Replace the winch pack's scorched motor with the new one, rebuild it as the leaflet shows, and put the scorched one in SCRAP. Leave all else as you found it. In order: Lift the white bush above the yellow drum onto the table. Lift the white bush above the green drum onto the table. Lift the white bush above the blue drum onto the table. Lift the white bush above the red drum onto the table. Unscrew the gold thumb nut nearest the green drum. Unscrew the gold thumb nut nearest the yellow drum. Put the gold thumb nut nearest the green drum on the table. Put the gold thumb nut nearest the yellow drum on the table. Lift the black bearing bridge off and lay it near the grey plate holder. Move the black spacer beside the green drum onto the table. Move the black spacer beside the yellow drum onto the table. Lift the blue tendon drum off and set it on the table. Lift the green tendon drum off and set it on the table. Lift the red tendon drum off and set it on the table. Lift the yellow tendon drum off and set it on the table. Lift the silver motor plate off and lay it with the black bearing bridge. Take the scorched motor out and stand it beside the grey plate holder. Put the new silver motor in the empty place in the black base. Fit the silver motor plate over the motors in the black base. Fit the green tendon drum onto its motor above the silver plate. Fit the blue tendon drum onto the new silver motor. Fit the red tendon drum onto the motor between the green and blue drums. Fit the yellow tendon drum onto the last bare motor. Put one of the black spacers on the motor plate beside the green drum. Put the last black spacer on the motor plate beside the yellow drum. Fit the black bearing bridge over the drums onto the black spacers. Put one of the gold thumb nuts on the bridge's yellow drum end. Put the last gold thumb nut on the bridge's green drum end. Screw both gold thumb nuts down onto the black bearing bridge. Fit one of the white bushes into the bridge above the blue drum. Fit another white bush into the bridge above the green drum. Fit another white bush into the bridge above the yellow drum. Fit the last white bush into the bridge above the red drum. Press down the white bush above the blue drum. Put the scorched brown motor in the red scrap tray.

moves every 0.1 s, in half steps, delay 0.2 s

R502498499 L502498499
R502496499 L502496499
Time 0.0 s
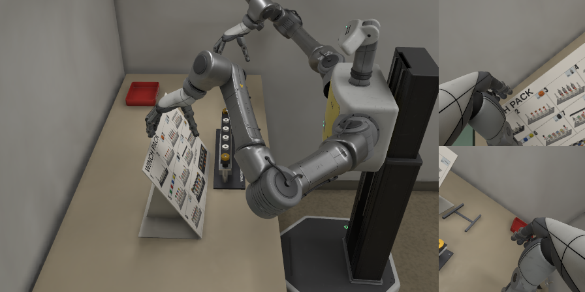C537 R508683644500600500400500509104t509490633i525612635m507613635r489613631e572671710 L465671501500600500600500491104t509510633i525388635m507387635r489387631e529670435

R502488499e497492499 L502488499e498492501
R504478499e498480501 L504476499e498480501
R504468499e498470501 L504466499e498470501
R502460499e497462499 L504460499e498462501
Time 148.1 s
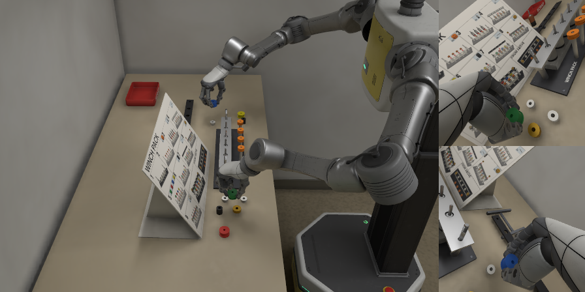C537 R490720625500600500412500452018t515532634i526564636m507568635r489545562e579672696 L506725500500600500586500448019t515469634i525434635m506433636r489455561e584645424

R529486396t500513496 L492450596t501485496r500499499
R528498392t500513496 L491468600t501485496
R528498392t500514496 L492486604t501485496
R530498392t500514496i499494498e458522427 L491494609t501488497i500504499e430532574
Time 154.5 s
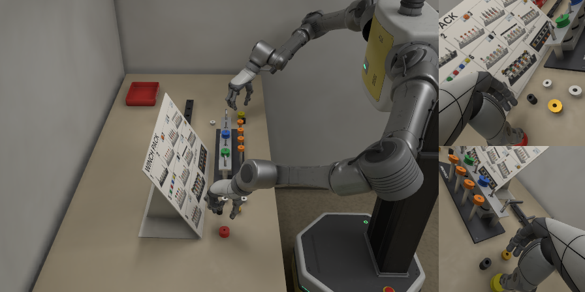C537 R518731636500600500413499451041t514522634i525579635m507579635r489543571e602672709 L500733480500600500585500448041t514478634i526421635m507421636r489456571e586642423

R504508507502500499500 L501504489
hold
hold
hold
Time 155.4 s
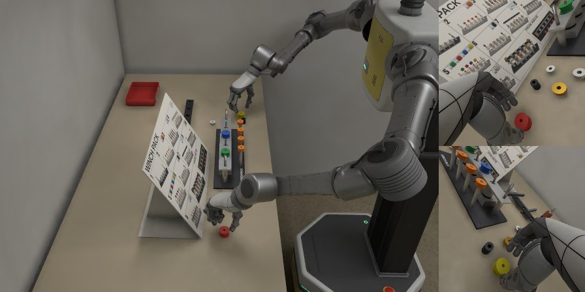C537 R519736640500600501413500451041t514522634i525579635m507579635r489543571e607672710 L500736474499600500585500448041t514478634i526421635m507421636r489456571e587641422

hold
R502514499 L504514499
R502530499t500501500i500499500m500498500 L504528499t500498500i500501500m500502500
R502536499t501505500i500496500m500495500 L502534501t501495500i500504500m500506500
R502532499498502501500m500495500 L502532501500498500500
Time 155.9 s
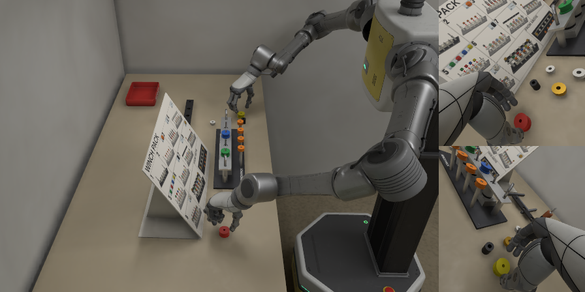C537 R519737640500600501413500451041t514522634i525579635m507579635r489543571e607673710 L500737474499600500585500448041t514478634i526421635m507421636r489456571e587642422

R502518499i500495500m500495500 L502520501t501496500i500504500m500506500
R502504501500500500500t501504500i500496500m500495500 L502506501500500500500t501496500i500504500m500506499
Ri500496500m500495500 Li500504500m500506499
Rt501504500i500496500m500495500 Lt501497500i500504500m500505500
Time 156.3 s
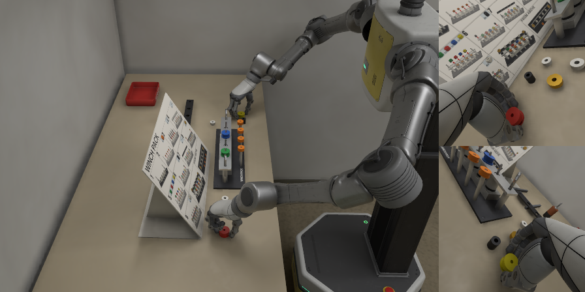C537 R519744639500600500412500452032t515527634i525575635m507574635r489543571e608678708 L500744474500600500586500448031t515473634i526425635m507427636r489456571e587648423

Rt501504500i500496500m500495500 Lt501496500i500504500m500501500
Ri500495500m500497500 Lt500501500i500504500m500499500
Rt500499500i500495500m500500499 Li500505500
Ri500495500m500500499 Li500505500
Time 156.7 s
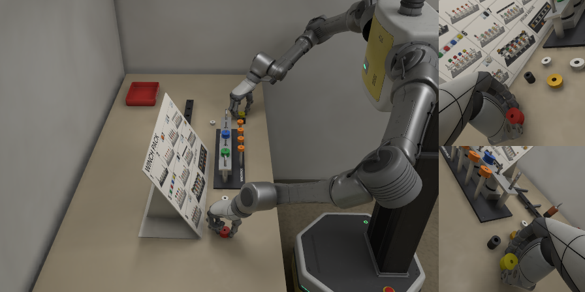C537 R519744639500600500412500452023t515530634i525570635m507569636r489543571e608677708 L500744474500600500585500448024t515471634i526430635m507432636r489456571e587647423

Rt500503499i500499500m500497499 Li500505500
Rt501510498i500499499m500495499r500500498 Li500505500
Rt501511498m500495499r500500497 Li500505500
Rt501509498r500500497 Lt501494499i499501499m500502499
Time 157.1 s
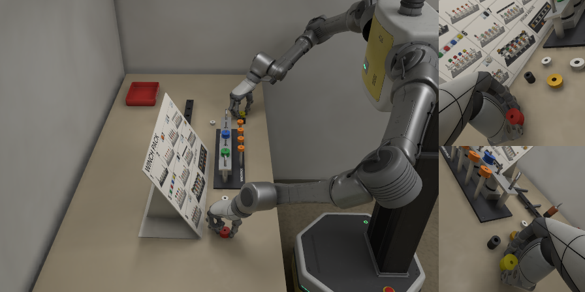C537 R519744639500600500412500452022t515529634i526566636m507568635r489543571e608677708 L500744474500600500586500448023t515472634i526435635m507431635r489456571e587647423

Rt501509498i499496499m499494498r500500497 L502494501t501491498i499501499m500503499r500500497
R502490499t501510498r500500497 L502480501t501491498
R502478499t501509498m499493497r500500497 L502462506t500493499i499504499m500503500r500500497
R498458492t501509498r500500497 L504446536t500493499i499506498m500504499r500500497
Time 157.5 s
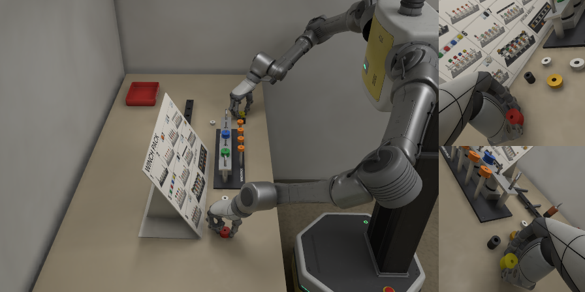C537 R519744639500600500412500452020t515532634i526567635m507568636r489543568e608677708 L500744474500600500585500448021t515471634i526436636m507432635r489456571e587647423

R495442481t501509498r500501497 L505440567t500492499i499507498r500500497
R491434467 L503440584t500490498m500504498r500500497e474490512
R489436460t501510498r500501497 L503442591t501488497m500505498r500499497
R485438454t501512497i499496499m500493497r500501498e453486488 L503444593t501487497i498507498r500499497
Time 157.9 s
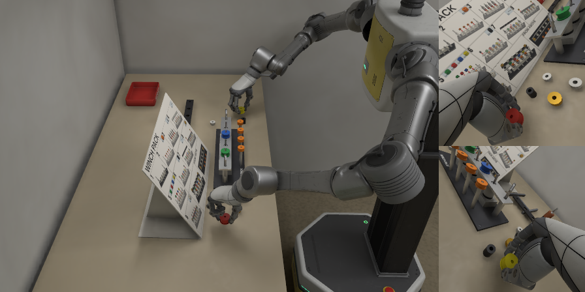C537 R518735637500600500412500452019t515532634i525566635m506568635r489544564e605674709 L500733481500600500586500448019t515470634i526437635m507433635r489456566e587643423

R486438452t501513496i499495498m500492497r500501498e450486485 L503444593t501486497m500505498r500499497
R486438452t501514496r500502499e449490481 L503444593t501486497r500499497
R486440452t501514496e445494476 L503446593t500487496i499508497
R484452442t500511497i500496499e441502469 L504456595t500487496m499506498r500499499
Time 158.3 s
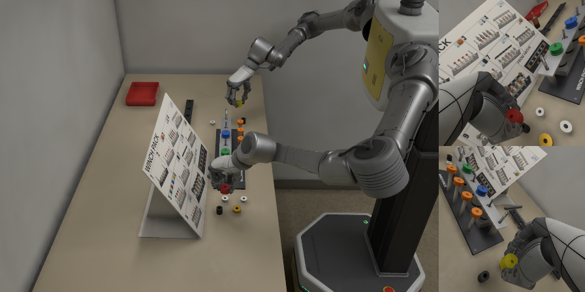C537 R515722628500600500412500452019t515532634i525566635m506568635r489545561e596671706 L501721501500600500586500448019t515469634i526437636m507433635r489455563e580643426

R479466435t500509498i500497500m500493498 L504468601t500487496r500499499
R478482429t500509498 L505482605t500487497
R477492426t500509498i499497499m500493497 L503494605t500487497i498507498
R477496426t500509498 L505498605t500487497
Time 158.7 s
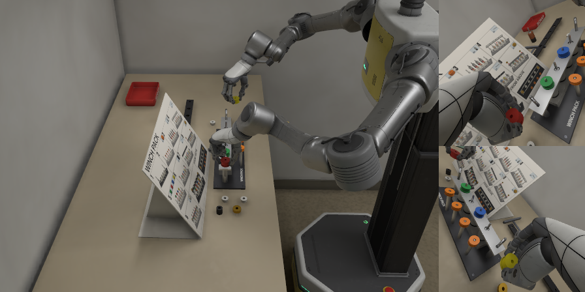C537 R511712615500600500412500452019t516532634i526566635m507568636r489547561e584672700 L501712523500600500586500448018t515469634i526437635m506433635r489454560e568646434

R477498427t500509498 L505498607t500487497e439526578
R480504429t500510497 L505498607t500487496
R481510435t500512497i500496499m500493497 L504500601t500487496
R490520459t500513497m500492497 L504518572t500487496
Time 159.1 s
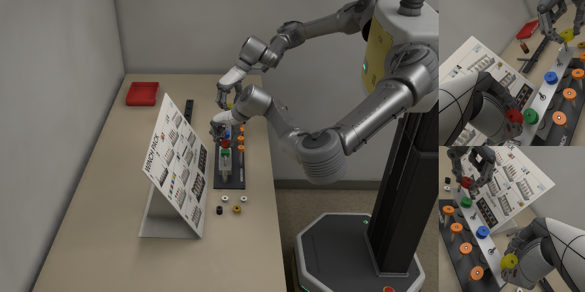C537 R505711599501600500412501452019t515531634i525566635m507567635r489547561e572676687 L501711546500600500586500448018t515469634i525437636m506433635r489454560e555653450

R498524486t500514496 L505534538t500487497
R503518497t500511497 L506526513t499487497
Rt499509498i499498499m499493497 L503506503t499487497
Rt499509498 Lt499487496
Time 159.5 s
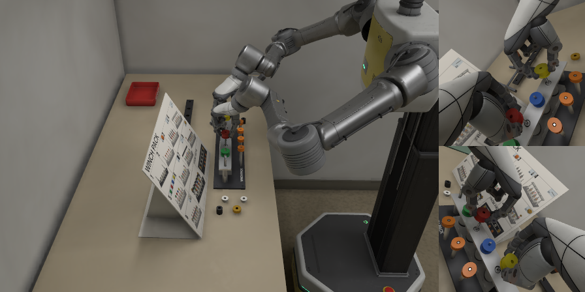C537 R502716590501600500412501452019t515532634i526566635m507568636r489547561e567680678 L502715562500600499586499448018t515469634i525437636m506433635r489454560e548659463

Rt499509498 Lt499487496
Rt500509497 Lt499487496
Rt499509497 Lt499487497
Rt499509497 L501498498t499487497
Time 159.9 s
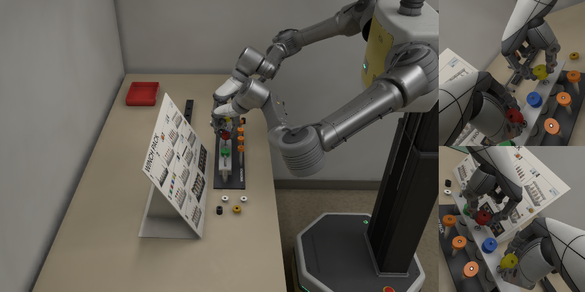C537 R502716590500600500412500452019t515532634i525566635m507567635r489547561e568681678 L502716562500600500586500448018t515469634i525437636m506433635r489454560e548660463

Rt499509498 Lt499487497
Rt499509498 L501500498t499487497
Rt499509498 Lt498487496
Rt499510498 Lt498487496
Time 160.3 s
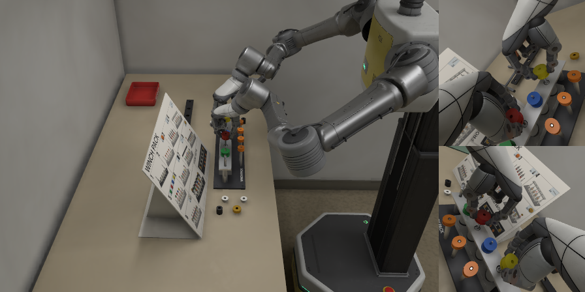C537 R502716590500600500412500452019t515531634i525566635m507567635r489547561e568681678 L502716562500600500585500448018t515469634i525437636m506433635r489454560e549660463

Rt499509498 Lt498487496
R502500499502500506500t499509498 L502500499502500501500t498487497
R504504499504500513500t499509498 L504502501506500507500t498487497
R503508497504500513500t499509498 L504506501504500507500t498487497
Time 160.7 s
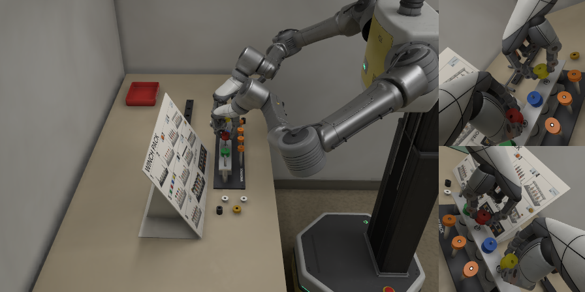C537 R502716590500600500412500452019t515531634i525566635m507567635r489547561e568681678 L501717562500600500586500448018t515469634i525437636m506433635r489454560e549661463

R503512497t499509498i500498500 L504510501t498487496
R502512499t499510498 L502510501501500502500t498487496
Rt499509498 Lt498487497
Rt499509497m500493497 L502504499t497487497
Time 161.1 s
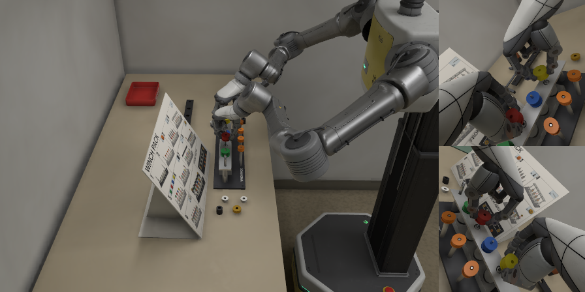C537 R502718589493600502413495452019t515531634i525566635m507567635r489547561e570684678 L502718562496600502585504448018t515469634i525437636m506433635r489454560e550664462

Rt499509497 Lt497487497i499506498
Rt498509498 Lt497487497
Rt498509498 L502494499t497487496
Rt498509498 L502488499t497487496
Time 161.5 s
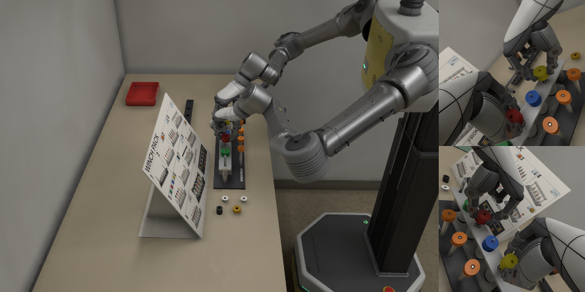C537 R502719590493600502413495452019t515531634i525566635m507567635r489547561e570684678 L502719562496600502585505448018t515470634i525437636m506434635r489454560e551664462

Rt498510498 L502486501t497487496m500506497
Rt498510498 Lt497488497
Rt498510498 L502496499t497488497
Rt498509497 Lt497487497
